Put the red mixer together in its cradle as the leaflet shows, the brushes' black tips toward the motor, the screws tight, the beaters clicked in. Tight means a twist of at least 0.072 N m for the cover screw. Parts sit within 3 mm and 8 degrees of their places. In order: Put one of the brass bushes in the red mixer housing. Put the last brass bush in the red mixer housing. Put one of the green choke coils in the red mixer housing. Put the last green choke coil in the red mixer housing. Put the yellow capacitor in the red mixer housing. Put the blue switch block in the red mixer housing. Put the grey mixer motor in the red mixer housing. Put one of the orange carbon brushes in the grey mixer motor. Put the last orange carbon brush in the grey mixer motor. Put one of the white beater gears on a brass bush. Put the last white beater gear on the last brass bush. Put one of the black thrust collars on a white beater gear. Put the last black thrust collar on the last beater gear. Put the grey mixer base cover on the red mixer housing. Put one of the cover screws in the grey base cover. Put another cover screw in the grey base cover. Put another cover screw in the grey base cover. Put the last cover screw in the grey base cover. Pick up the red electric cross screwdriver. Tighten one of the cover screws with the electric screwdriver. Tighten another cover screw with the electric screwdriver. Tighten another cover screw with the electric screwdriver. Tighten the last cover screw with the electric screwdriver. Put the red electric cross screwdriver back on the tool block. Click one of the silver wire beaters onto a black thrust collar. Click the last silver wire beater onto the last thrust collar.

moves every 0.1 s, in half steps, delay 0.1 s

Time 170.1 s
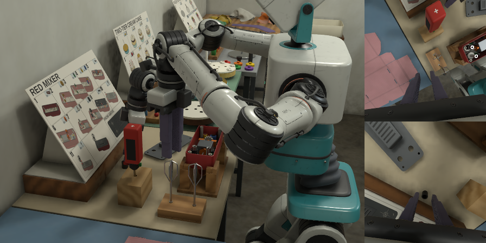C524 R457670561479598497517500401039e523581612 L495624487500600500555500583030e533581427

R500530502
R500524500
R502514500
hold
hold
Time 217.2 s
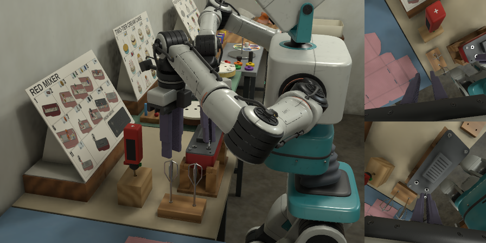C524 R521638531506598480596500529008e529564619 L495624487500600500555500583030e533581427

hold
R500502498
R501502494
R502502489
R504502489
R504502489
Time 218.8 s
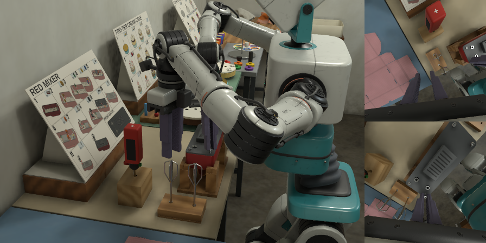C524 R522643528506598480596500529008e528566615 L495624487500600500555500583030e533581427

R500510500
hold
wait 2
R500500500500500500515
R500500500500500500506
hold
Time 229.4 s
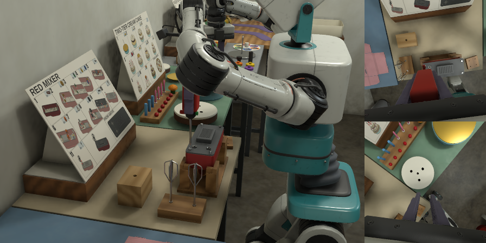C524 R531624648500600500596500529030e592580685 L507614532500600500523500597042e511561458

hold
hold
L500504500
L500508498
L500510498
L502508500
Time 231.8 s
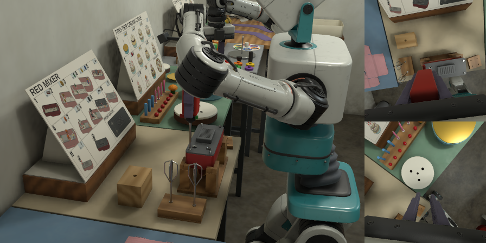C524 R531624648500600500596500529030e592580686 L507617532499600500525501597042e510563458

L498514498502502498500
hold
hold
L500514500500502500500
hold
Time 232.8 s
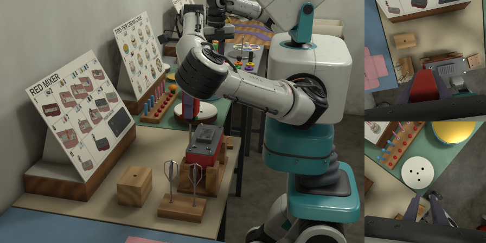C524 R531624648500600500596500529030e592580686 L507618532499600500527500596042e510563458

L498516500500502498500
hold
hold
L500514500500504500500
hold
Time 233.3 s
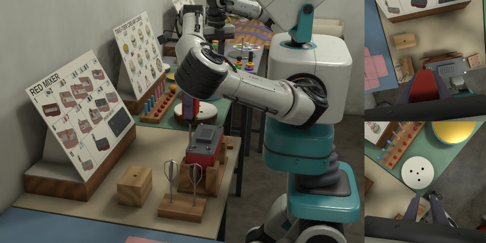C524 R531624648500600500596500529030e592580686 L507618532500600499528501596042e510563458

hold
hold
hold
L498498500500500500500
hold
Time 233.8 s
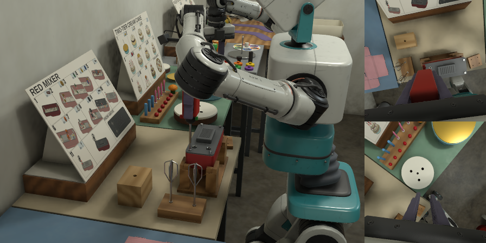C524 R531624648500600500596500529030e592580686 L507618532499600499526501596042e510563458

L498498500500502500500
hold
hold
L500498500500492500500
L500496500502486500500
L500490500502486500500
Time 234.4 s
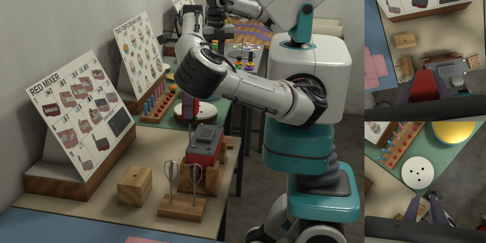C524 R531624648500600500596500529030e592580685 L507618532500600499523501597042e510563458

L500484500
L500486500500496500500
hold
hold
hold
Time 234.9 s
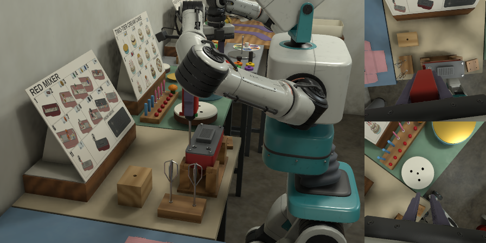C524 R531624648500600500596500529030e592580685 L507616532500600500518500598042e510562458

L506492499
L516486497
L531490492500504500500
L547496489500506500500
L555498488500506500500
L550498486500506500500
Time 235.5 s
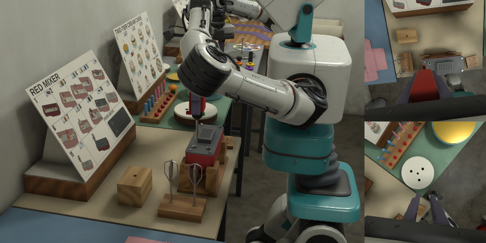C524 R531624648500600500596500529030e592580685 L515614530500600500520500598042e512561456

L537500491
L521504494
L510502498
hold
L500498500
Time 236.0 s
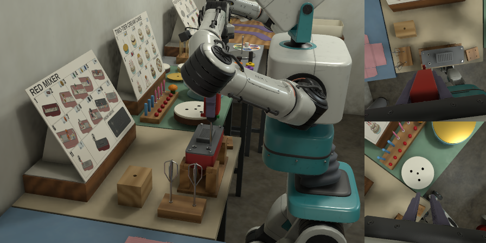C524 R531624648500600500596500529030e592580686 L522615528500600500522500597042e513561455

hold
L500500500
L500504500
L500508500
L500508500
L500508500
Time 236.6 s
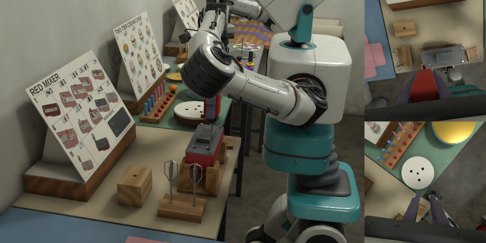C524 R531624648500600500596500529030e592580686 L522616528500600500522500597042e513561455

hold
hold
L500500500500502498500
L500506500
L500510500
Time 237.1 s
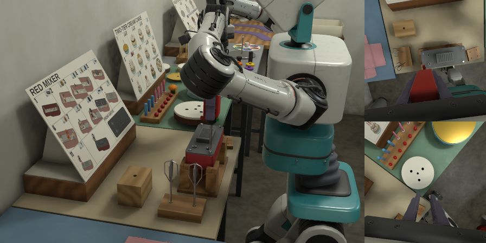C524 R531624648500600500596500529030e592580686 L521617528500600500523500597042e513561455

hold
L500512500500502500500
hold
L500514500
hold
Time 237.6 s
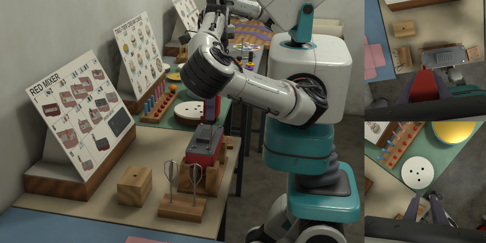C524 R531624648500600500596500529030e592580686 L521617528499600500524500597042e513562455

L500512500500502500500
hold
L500512500500502498500
hold
L500512498500502500500
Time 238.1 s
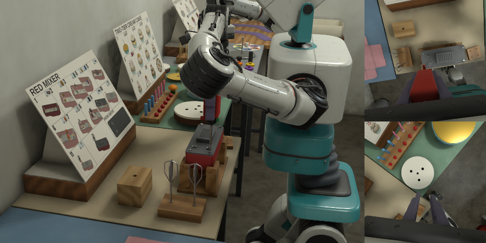C524 R531624648500600500596500529030e592580686 L521617529500600500525501597042e512562455

hold
hold
L500512500500502498500
hold
hold
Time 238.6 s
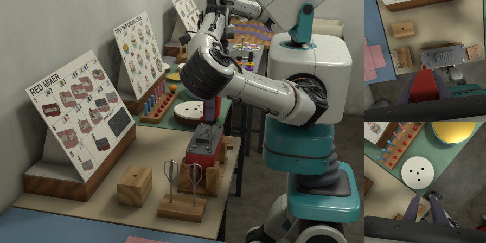C524 R531624648500600500596500529030e592580686 L521617528500600500526500596042e512562455

L500512500500502500500
hold
L500514498
L500514498500502498500
hold
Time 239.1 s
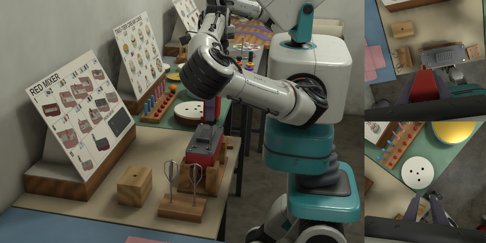C524 R531624648500600500596500529030e592580686 L521618528499600500528500596042e512562455

L500512500500502500500
hold
L500512500500502498500
hold
hold
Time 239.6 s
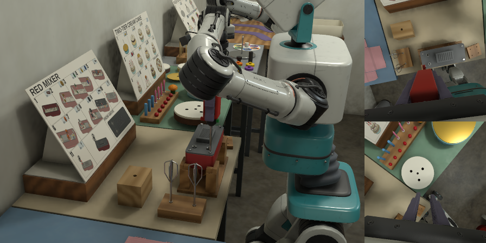C524 R531624648500600500596500529030e592580686 L521618529500600500529500596042e512562455

L500512498500502500500
hold
hold
L500512498500504500500
L500514500
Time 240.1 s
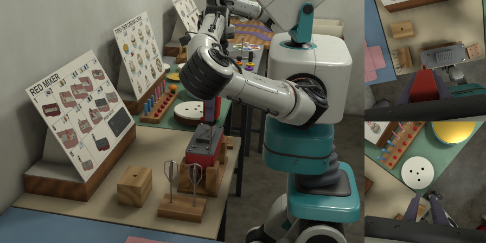C524 R531624648500600500596500529030e592580686 L521618528499600500528500596042e512562455

L498498500500500500500
hold
hold
hold
hold
L500498500500492502500
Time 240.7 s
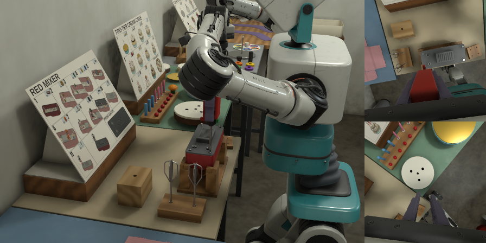C524 R531624648500600500596500529030e592580685 L521618529500600500527500596042e512562455

L500496500500484502500
L500490500500486502500
L500484500500492500500
L500486500
L500494500
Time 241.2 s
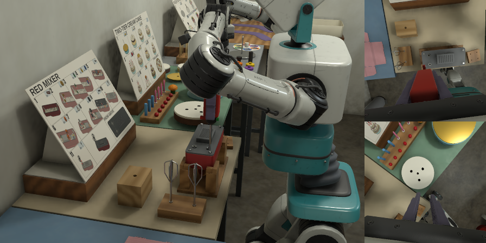C524 R531624648500600500596500529030e592580685 L521616528499600500518500598042e513561455

hold
hold
L503486507
L505474517
L510474541
